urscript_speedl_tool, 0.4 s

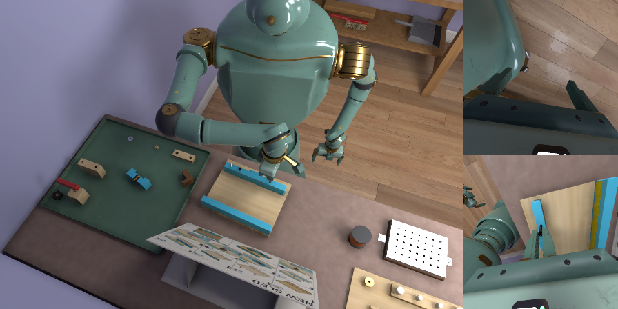R 97 951 517, 1 100 0, -43 1 -90, 9. L 422 1455 866, 0 100 0, 99 0 -17, 110. Base. Camera 1871, -3 85 53, 100 3 0

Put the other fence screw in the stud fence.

speedl(in_tool([0.001, 0.001, 0.024, 0.00, 0.00, 0.00]), a=5) # right
rq_move(254) # right
speedl(in_tool([0.000, 0.000, 0.000, 0.00, 0.00, 0.00]), a=5) # left
rq_move(0) # left
set_base([0.000, 0.000, 0.000])
